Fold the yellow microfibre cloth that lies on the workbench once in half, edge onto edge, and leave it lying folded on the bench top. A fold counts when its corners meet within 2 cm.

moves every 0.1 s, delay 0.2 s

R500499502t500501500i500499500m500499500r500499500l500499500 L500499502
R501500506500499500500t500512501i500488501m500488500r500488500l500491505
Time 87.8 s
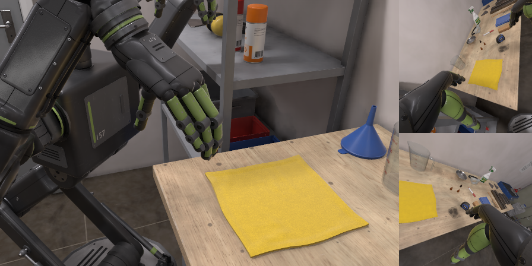C530 R493563358499600500590501456096t515488623i521606624m504606625r487607622l472604602e428571345 L491541449500600499411500545096t515512623i521394624m504394625r487393622l472396602e500532518

R503502513500497500500t500512501i500486501l500492504e497495501
R507505523500494500500t500514501i500487500m500488500r500489500e495493501
R509509532500491499500t500513500i500488500m500488500r500488500l501489503e496492502
R512514539500489499500t500512500i500488500m500488500r500488500l500487502e497493502
R513517543500488500500t500512500i500488500m500488500r500489500l500488501e499490504
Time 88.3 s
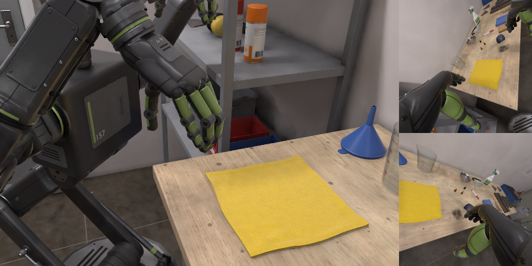C530 R496566369500600500594500466065t515507625i521585625m504588625r488588622l473588609e427569346 L491541449500600499411500545096t515512623i521394624m504394625r487393622l472396602e500532518

R513520545500487500500t500504500i500495500m500495500r500495500e506495504
R513523544500487499500t500503500i500497500m500495500r500495500l500499499
R513526543501487499500t500502500m500496500r500496500l500499500
R513528541501487499500t500499500m500499500r500496500
R512530540500487499500t500507499i500495499m500498499
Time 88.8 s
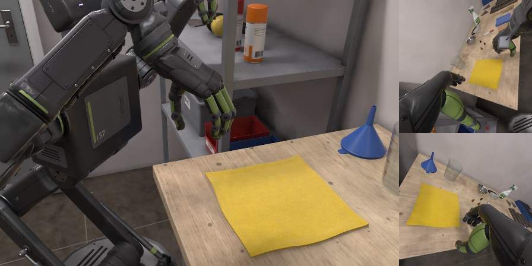C530 R503579392500600500599500489047t515515625i521577625m504577625r488578622l473579609e432568347 L491541449500600499411500545096t515512623i521394624m504394625r487393622l472396602e500532518

R511531539500487499500t500501500i500499500m500499500
R511533537500487500500t500506500i500498500m500497500
R510535535501487500500t500499500i500502500m500499500
R509536532501487499500
R508536528500488499500m500501500
